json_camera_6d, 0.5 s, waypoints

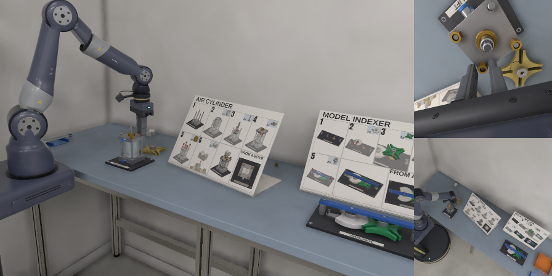R -261 -28 1377, -5 95 30, -62 -26 74, 20. Base. Camera 523, 5 -95 -30
{"arm": {"position": [-0.261, -0.028, 1.377], "rotation": [-0.785, 0.147, -0.602, -0.618, -0.265, 0.741], "gripper": 0.020}, "base": [0.000, 0.000, 0.000]}

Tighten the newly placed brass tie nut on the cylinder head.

{"arm": {"position": [-0.261, -0.028, 1.376], "rotation": [0.183, 0.297, -0.937, -0.982, 0.006, -0.190], "gripper": 0.020}, "base": [0.000, 0.000, 0.000]}
